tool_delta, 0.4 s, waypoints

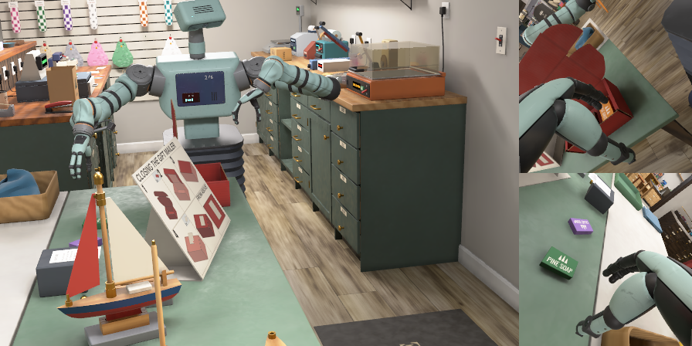R -566 518 1991, 0 100 1, -21 1 -98, 69, tips 12 -1 105, 18 80 106, 3 80 105. L -61 442 2340, 0 100 0, 96 0 28, 70, tips 13 2 105, 18 -80 106, 4 -80 105. Base. Camera 664, -1 26 96, 100 4 0

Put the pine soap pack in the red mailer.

R500499499500500500501t500500500i500500500m500500500 L500501500500500500501t500500500i500500500m500500500 B517402609
